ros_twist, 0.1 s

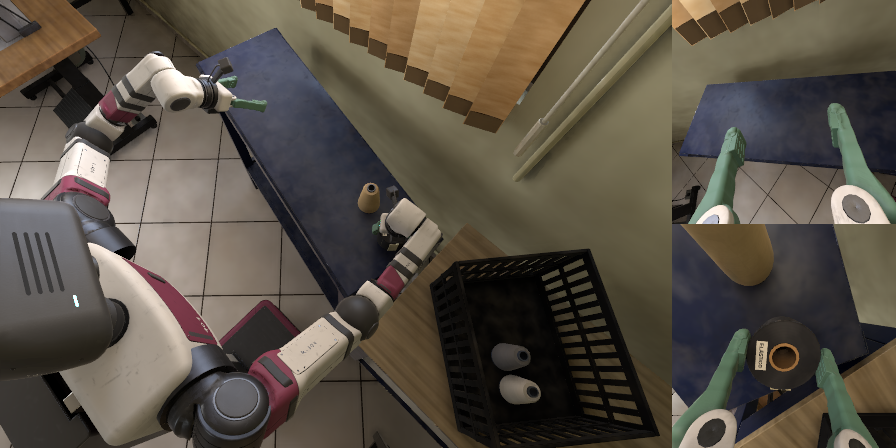R 591 -129 990, 17 14 -98, 63 -78 0, 79. L 535 355 1189, 76 1 -64, 1 -100 0, 100. Camera 240 -269 1915, 26 27 -93, 70 -71 -1

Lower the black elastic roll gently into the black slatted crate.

right_twist: {linear: {x: -0.007, y: -0.001, z: 0.018}, angular: {x: 0.00, y: 0.00, z: 0.00}}
right_gripper: {position: 0.070}
left_twist: {linear: {x: 0.000, y: 0.000, z: 0.000}, angular: {x: 0.00, y: 0.00, z: 0.00}}
left_gripper: {position: 0.100}
